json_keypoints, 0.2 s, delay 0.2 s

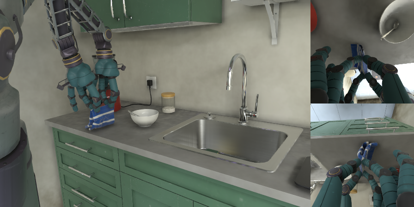R 676 364 1036, 35 -1 -94, 4 100 0, 0, tips 0 -18 233, 37 123 233, 0 9 236, -37 123 233. L 773 360 1036, 1 0 -100, -14 -99 0, 0, tips 0 16 232, 37 -124 232, 0 -12 235, -37 -125 232. Camera -82 -665 1332, 75 62 -23, 63 -78 -4
{"right": {"points": [634.3, 365.1, 1148.1, 675.7, 353.8, 1035.6, 676.5, 373.8, 1035.6], "thumb": [0.0, -18.1, 233.1], "index": [36.8, 122.9, 232.6], "middle": [0.0, 9.5, 236.2], "ring": [-36.8, 123.2, 232.7]}, "left": {"points": [771.9, 360.4, 1156.0, 771.2, 350.2, 1036.1, 774.1, 370.0, 1036.0], "thumb": [0.0, 15.9, 231.8], "index": [36.8, -124.4, 232.5], "middle": [0.0, -12.1, 234.6], "ring": [-36.8, -124.8, 232.1]}}

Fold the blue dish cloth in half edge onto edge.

{"right": {"points": [634.5, 377.3, 1160.4, 676.1, 366.0, 1047.9, 676.9, 386.4, 1048.0], "thumb": [0.0, -4.2, 228.0], "index": [36.9, 123.6, 232.8], "middle": [0.0, -10.7, 227.1], "ring": [-36.9, 124.0, 232.9]}, "left": {"points": [772.8, 373.6, 1168.4, 771.7, 363.4, 1048.4, 774.6, 383.2, 1048.4], "thumb": [0.0, -7.5, 221.0], "index": [36.9, -124.0, 232.6], "middle": [0.0, 22.9, 216.7], "ring": [-36.9, -124.4, 232.2]}}
